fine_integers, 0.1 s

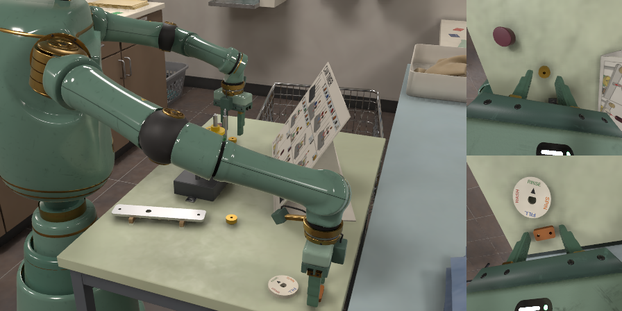R 514 -587 15, 0 0 -100, 53 85 0, 58. L 514 118 47, 0 0 -100, 69 -72 0, 46. Base. Camera 189 -1278 662, 20 87 -44, 97 -23 0
51406,-58705,1531,-8681,-30152,10,5797,51380,11834,4702,-29098,-11718,-14,4550,0,0,0

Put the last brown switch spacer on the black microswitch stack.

51441,-58762,1490,-8682,-30159,6,5797,51379,11830,4698,-29097,-11717,-13,4550,8,-5,-2
